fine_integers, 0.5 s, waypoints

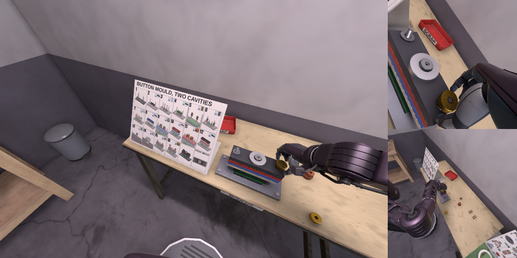R 460 -126 151, 0 -1 -100, 90 43 -1, 27, tips 13 12 104, 13 66 105, 5 36 62, -8 34 55, -17 33 50. Base. Camera 123 31 564, 63 30 -72, 43 -90 0
45952,-12624,15081,16697,26609,-109,2667,1252,1211,10419,1285,6644,10494,550,3632,6191,-816,3404,5548,-1744,3322,5005,0,0,0

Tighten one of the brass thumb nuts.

46056,-12694,15037,12407,28841,-27,2711,1263,1153,10417,1304,6691,10477,551,3633,6201,-818,3409,5491,-1728,3323,5011,-23,-10,0
